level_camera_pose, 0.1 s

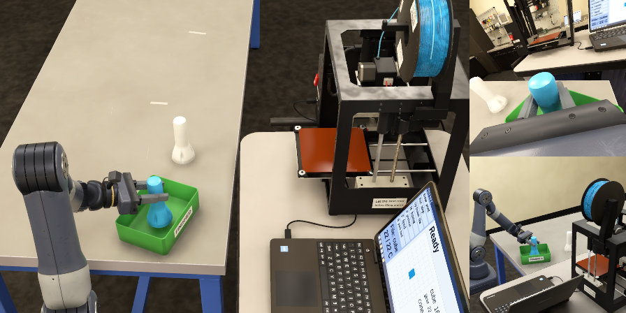R -223 1193 1186, 91 26 32, 33 0 -94, 38. Camera 1260, -2 67 74, 100 3 0
R444798546591526532533500406038

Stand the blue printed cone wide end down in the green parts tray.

R444799546591526532533500406030
